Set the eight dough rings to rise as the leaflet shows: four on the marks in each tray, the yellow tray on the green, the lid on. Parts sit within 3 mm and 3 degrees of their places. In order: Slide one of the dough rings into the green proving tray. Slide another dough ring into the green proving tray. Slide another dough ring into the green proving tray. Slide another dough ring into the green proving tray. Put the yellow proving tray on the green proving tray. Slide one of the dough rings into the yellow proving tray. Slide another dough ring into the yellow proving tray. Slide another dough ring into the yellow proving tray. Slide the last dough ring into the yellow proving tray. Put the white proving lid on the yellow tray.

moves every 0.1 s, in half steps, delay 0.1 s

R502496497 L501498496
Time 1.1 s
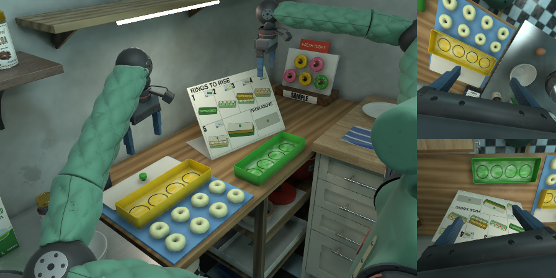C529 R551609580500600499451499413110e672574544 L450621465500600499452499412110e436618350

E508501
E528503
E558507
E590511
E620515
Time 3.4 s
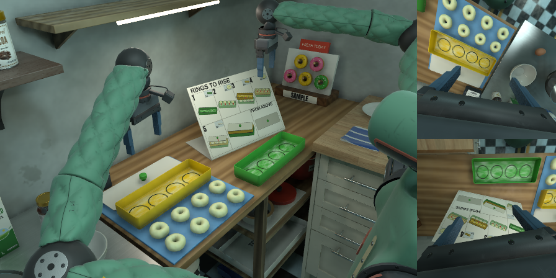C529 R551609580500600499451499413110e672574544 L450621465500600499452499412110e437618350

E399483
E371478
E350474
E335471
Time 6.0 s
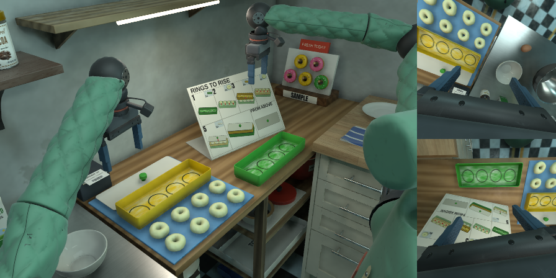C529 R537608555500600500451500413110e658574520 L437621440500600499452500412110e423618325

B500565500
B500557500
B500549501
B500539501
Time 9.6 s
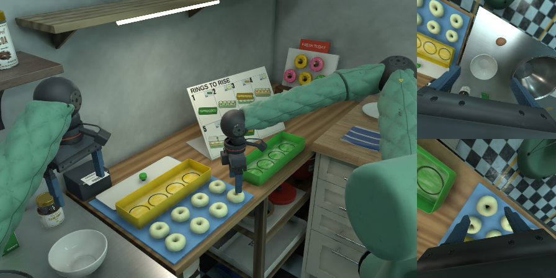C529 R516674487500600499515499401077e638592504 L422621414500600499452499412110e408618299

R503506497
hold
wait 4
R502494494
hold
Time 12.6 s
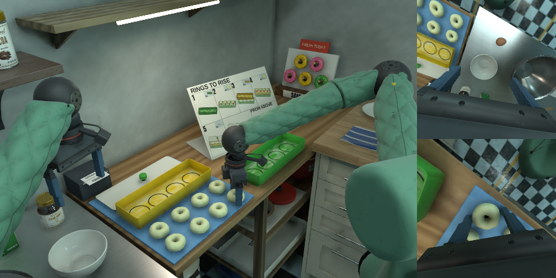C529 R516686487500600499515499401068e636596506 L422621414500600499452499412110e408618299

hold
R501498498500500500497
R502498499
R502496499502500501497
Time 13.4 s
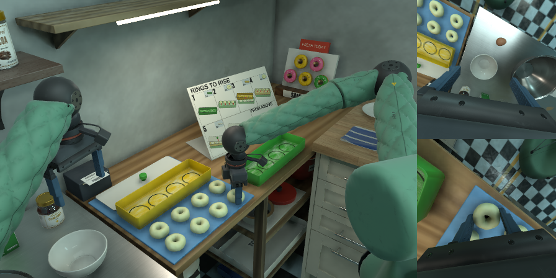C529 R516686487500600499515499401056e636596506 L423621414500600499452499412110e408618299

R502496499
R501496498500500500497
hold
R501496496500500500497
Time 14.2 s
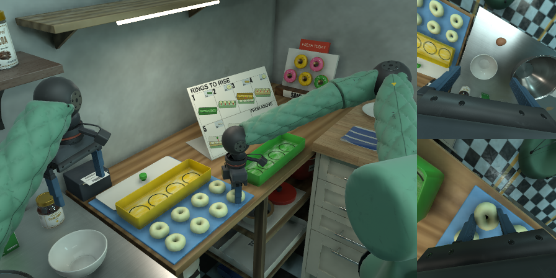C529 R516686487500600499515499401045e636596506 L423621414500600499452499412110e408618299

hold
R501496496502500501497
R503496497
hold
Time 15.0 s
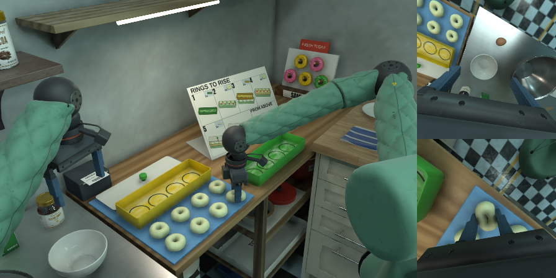C529 R516686487500600499515499401038e636596506 L423621414500600499452499412110e408618299

hold
hold
R503496497500500500515
hold
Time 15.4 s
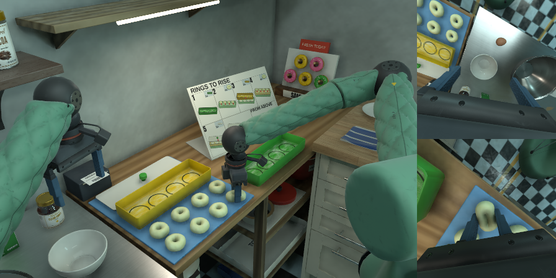C529 R516686487500600499515499401035e636596506 L423621414500600499452499412110e408618299

hold
R501496498
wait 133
R502496499500500500508
hold
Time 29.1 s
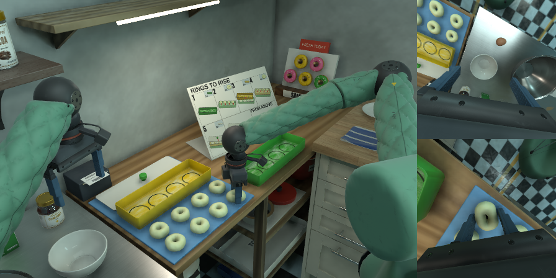C529 R516686487500600499515499401051e636596506 L423621414500600499452499412110e408618299

hold
R501498496
R501494496500500500504
R501488498
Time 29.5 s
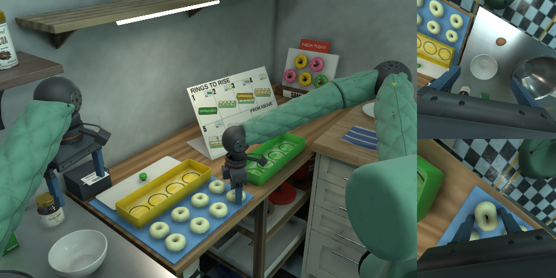C529 R516686487500600499515499401063e636596506 L423621414500600499452499412110e408618299

R502478499500500500512
R502470499
R501466496502500501510
R501468498502502501500
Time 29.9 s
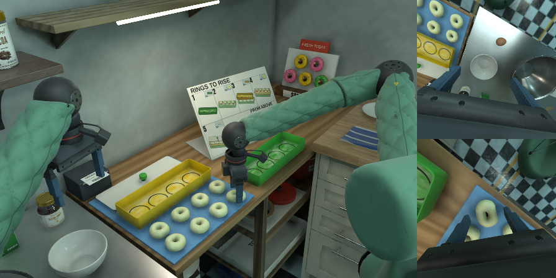C529 R516681487500600499515499401084e637595505 L423621414500600499452499412110e408618299

R502476499500506500500
R502482499500510500500
R501484498500514500500
R501484498500516500500
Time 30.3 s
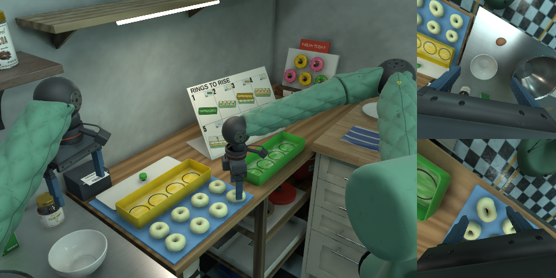C529 R516677487500600499509499400085e638594505 L423621414500600499452499412110e409618299

R501486496500520500500
R503486497500524500500
R501488496500526500500
R501492498500528500500
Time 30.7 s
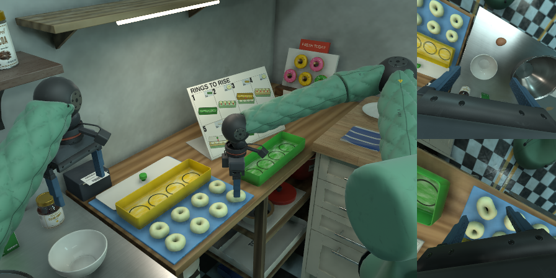C529 R516675487500600499492499400085e638592504 L423621414500600499452499412110e408618299

R501496498500530500500
R502496499500534500500
R502496499500536500500
R503496497500536500500
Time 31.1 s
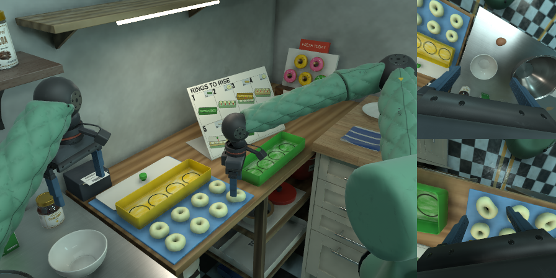C529 R516675487500600499469499405085e638590503 L423621414500600499452499412110e408618299

R503496497500536500500e484488500
R501496498500538500500
R501496498500538500500
R501496498500540500500
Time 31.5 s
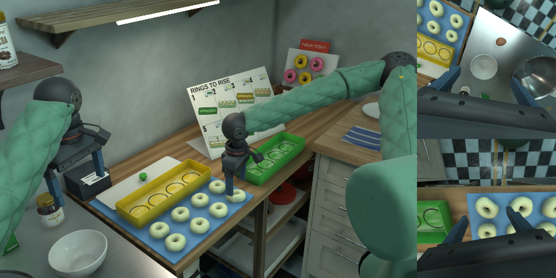C529 R516675487499600499445499416085e637587502 L423621414500600499452499412110e408618299

R502496499500540500500
R502496499502538501500
R503496497502538501500
R501496496500538500500
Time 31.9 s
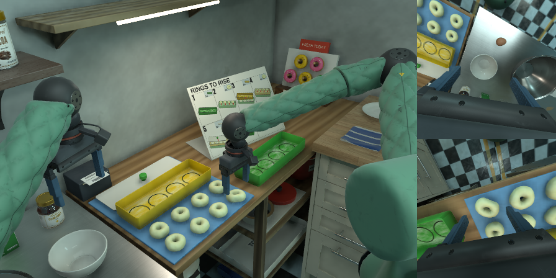C529 R516675487499600500426499432085e637585502 L423621414500600499452499412110e408618299

R501496498500538500500
R501496498500536500500
R502496499500532500500
R502498499500532500500
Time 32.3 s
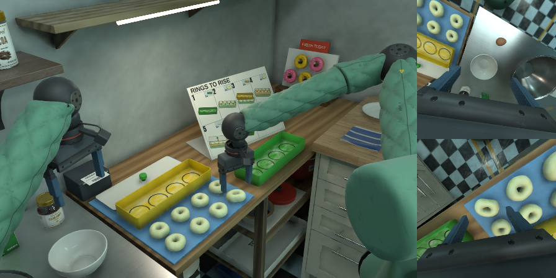C529 R516675487499600500410499456085e636581500 L422621414500600499452499412110e408618299

R501498498500530500500e481492501
R499496496500526500500
R501496496500524500500
R501496498500522500500
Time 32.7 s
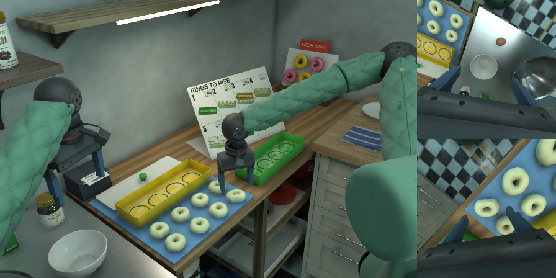C529 R516675487499600500403499475085e635580499 L423621414500600499452499412110e409618299

R501496498500520500500
R501496498500516500500
R501496498500512500500
hold
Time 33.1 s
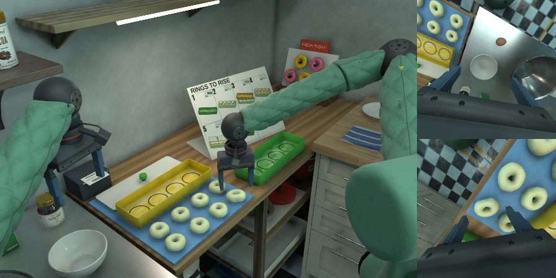C529 R516675487499600499401499487085e634578499 L423621414500600499452499412110e409618299

R501496496502504501500
hold
hold
R502496499
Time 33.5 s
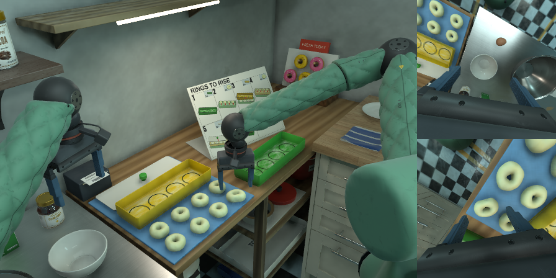C529 R516675487499600500401499489085e634577498 L423621414500600499452499412110e409618299

hold
hold
R501502498
R501510498
R501520496
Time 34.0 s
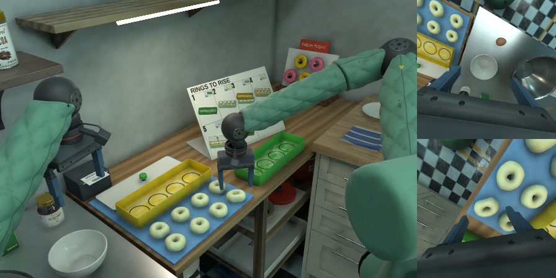C529 R516675487499600500401499489085e634578499 L423621414500600499452499412110e409618299

R503528497
R503530497
R501530498500500500500
R501524498
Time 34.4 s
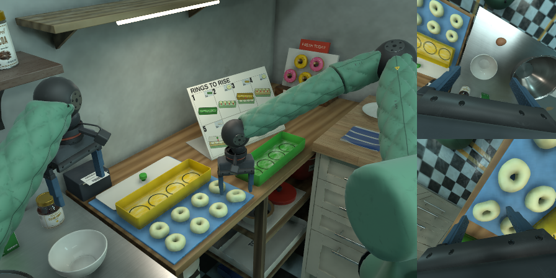C529 R516682487499600500401499489085e631579500 L422621414500600499452499412110e409618299

R501516498
R501506496
hold
hold
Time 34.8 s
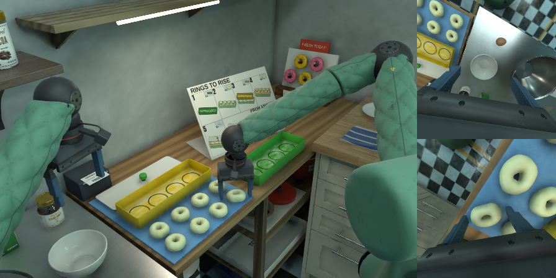C529 R516686487499600500401499489085e630580501 L423621414500600499452499412110e409618299

R502496499500500500488
hold
R501496498
hold
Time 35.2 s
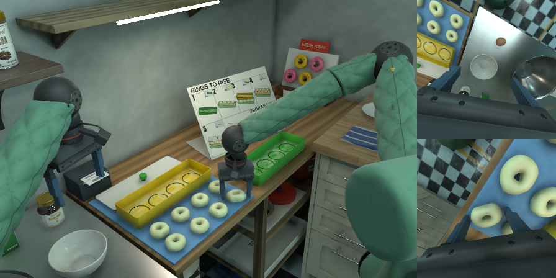C529 R516686487499600500401499489073e630580501 L423621414500600499452499412110e409618299

hold
R503496497500500500492
hold
hold
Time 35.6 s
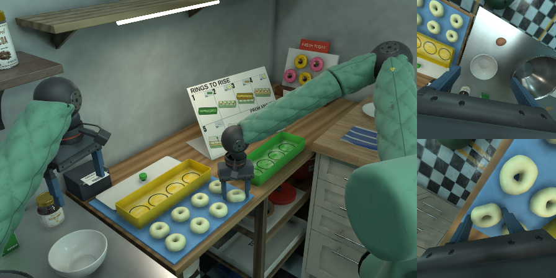C529 R516686487499600500401499489065e631580501 L423621414500600499452499412110e409618299

R501496498500500500492
hold
hold
R501496498500500500496
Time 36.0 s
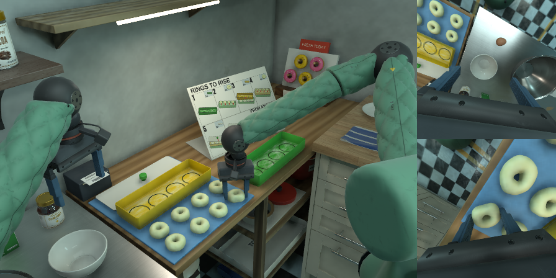C529 R516685487499600500401499489057e630580501 L423621414500600499452499412110e409618299

hold
hold
hold
R503498497502500501511
hold
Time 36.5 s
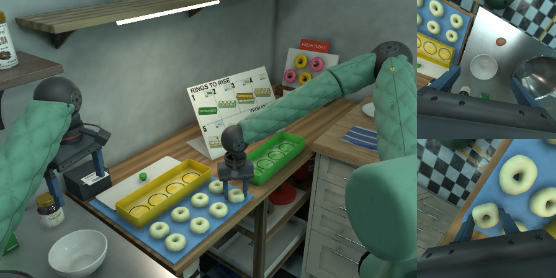C529 R516686487499600500401499489055e630580501 L423621414500600499452499412110e409618299

R501496498
hold
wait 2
R503496497500500500492
hold
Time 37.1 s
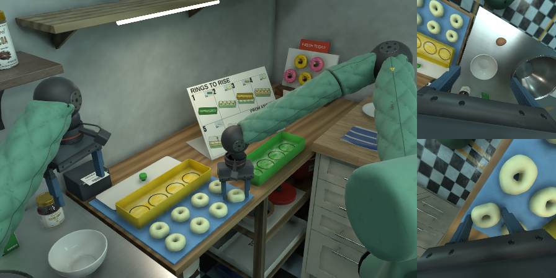C529 R516685487499600500401499489064e630580501 L422621414500600499452499412110e409618299

hold
hold
R501496498500500500492
hold
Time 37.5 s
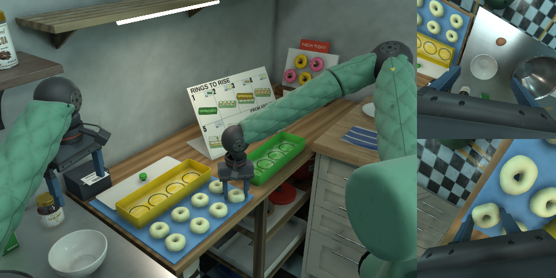C529 R516685487499600500401499489049e630580501 L423621414500600499452499412110e409618299

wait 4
R502494499
R502490499
R502484499
R504476499
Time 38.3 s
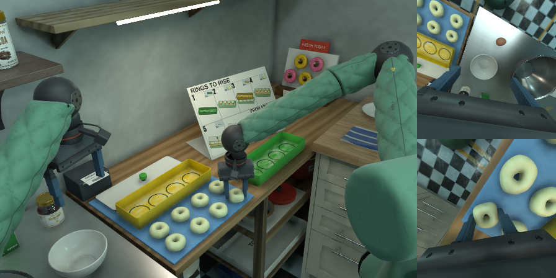C529 R516685487499600500401499489049e631580501 L423621414500600499452499412110e409618299

R506470502500498500500
R509466507500496500500
R513464512500492500500
R516460517500488500500
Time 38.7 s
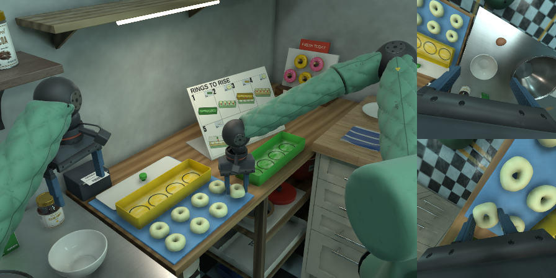C529 R517679488499600500401499486048e636580499 L423621414500600499452499412110e409618299

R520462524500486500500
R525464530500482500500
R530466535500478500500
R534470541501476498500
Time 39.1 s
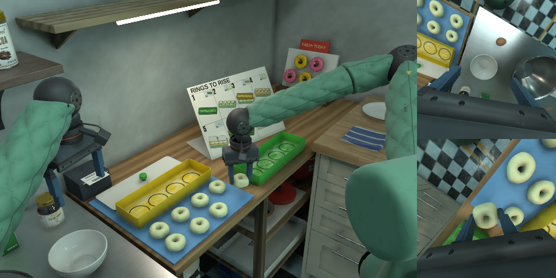C529 R521672494499600499403499475048e645585499 L423621414500600499452499412110e409618299

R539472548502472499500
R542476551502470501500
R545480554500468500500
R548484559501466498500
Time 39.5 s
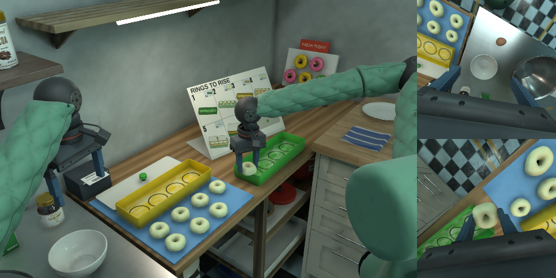C529 R529667505499600499410498456048e655595498 L423621414500600499452499412110e408618299

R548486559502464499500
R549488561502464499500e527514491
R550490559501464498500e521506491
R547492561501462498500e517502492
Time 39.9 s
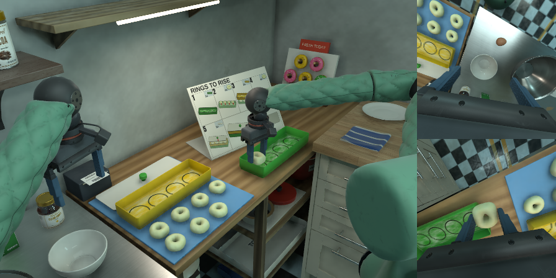C529 R537666516499600499422499437048e662598496 L423621414500600499452499412110e408618299

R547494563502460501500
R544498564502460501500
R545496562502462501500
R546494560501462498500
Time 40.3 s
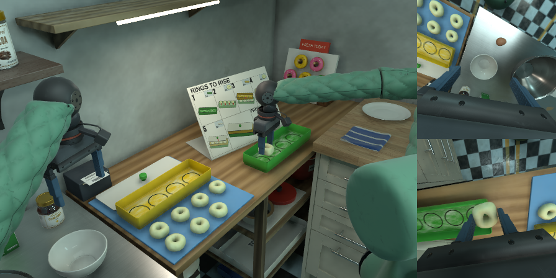C529 R547665531499600499445499416048e668596491 L423621414500600499452499412110e408618299

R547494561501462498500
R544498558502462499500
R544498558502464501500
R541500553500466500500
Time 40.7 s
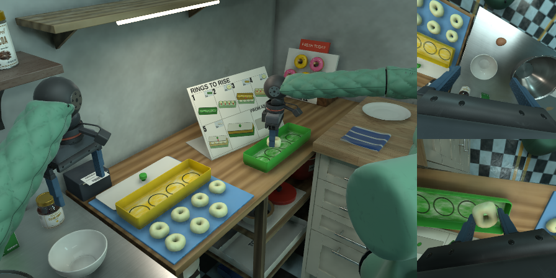C529 R557665544500600499470499405048e671597490 L423621414500600499452499412110e408618299

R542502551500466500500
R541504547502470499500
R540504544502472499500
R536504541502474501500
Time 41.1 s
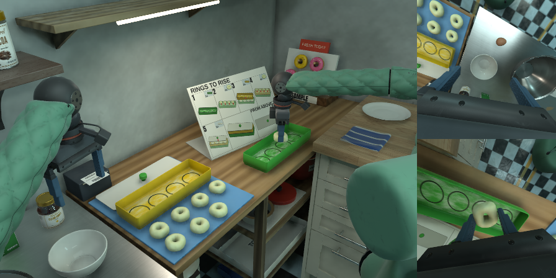C529 R565667555500600499492499400048e673598489 L423621414500600499452499412110e408618299

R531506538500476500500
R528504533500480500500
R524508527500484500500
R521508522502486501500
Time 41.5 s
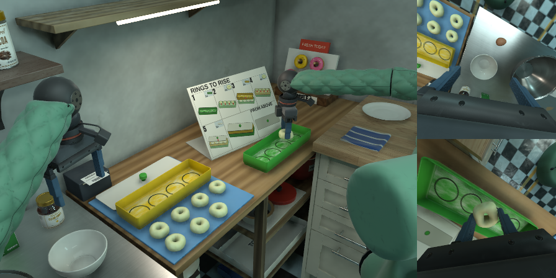C529 R571669563500600498509498400048e674599489 L423621414500600499452499412110e408618299

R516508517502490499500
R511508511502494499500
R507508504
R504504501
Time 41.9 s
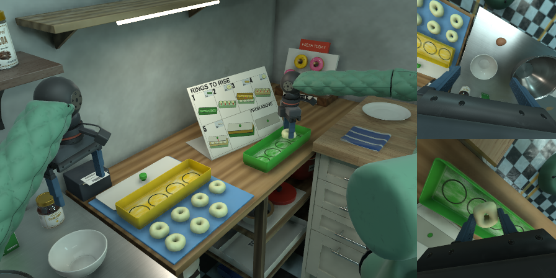C529 R574671567500600499515499401048e674600489 L423621414500600499452499412110e408618299

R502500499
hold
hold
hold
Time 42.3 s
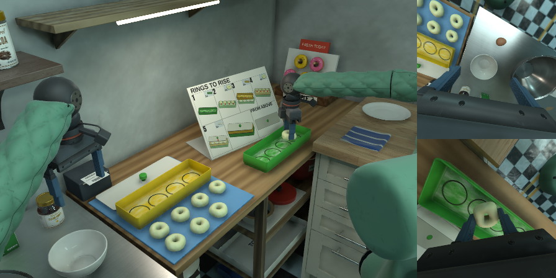C529 R574672567500600500515499401048e674600489 L423621414500600499452499412110e408618299

R498496499
R496496505
R492498512
R491498518
R491506518
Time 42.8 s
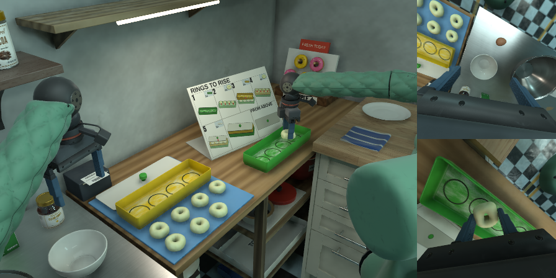C529 R573673569500600499515499401048e672603491 L423621414500600499452499412110e408618299

R493510517
R496520507
R499526502
R502528499
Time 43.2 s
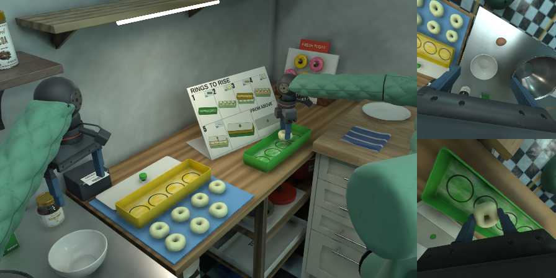C529 R571676572500600499515499401048e670606493 L423621414500600499452499412110e408618299

R502522499
R503516497
R501510496
hold
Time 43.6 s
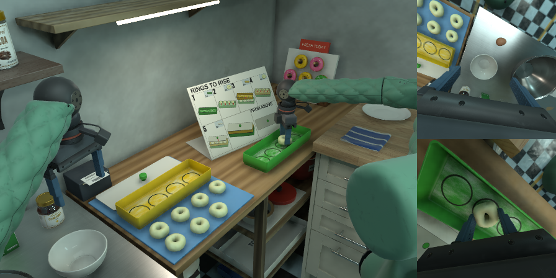C529 R572682573500600499515499401048e670607494 L423621414500600499452499412110e408618299

hold
hold
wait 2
R498498499
R495502503
